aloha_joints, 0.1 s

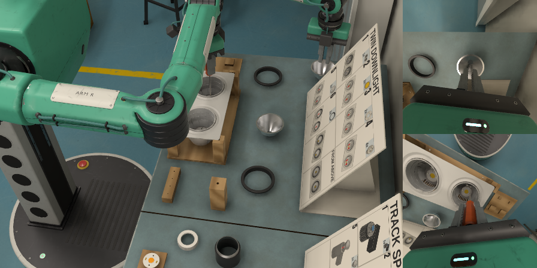R joints 89 6 -85 96 -90 95 54, 491 99 945, -1 0 -100, -59 81 1, 25. L joints 84 20 -79 42 -100 91 -78, 806 252 881, 0 0 -100, 98 -17 0, 9. Torso joints 568. Base. Camera 738 -957 1868, -18 65 -74, 98 19 -6
[1.459, 0.349, -1.384, 0.736, -1.750, 1.592, -1.370, 0.09, 1.550, 0.099, -1.476, 1.674, -1.572, 1.664, 0.944, 0.22, 0.568, 0.000, 0.000, 0.000]

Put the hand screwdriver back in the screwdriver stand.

[1.459, 0.348, -1.384, 0.734, -1.750, 1.592, -1.371, 0.09, 1.543, 0.100, -1.480, 1.672, -1.573, 1.660, 1.182, 0.00, 0.567, 0.000, 0.000, 0.000]
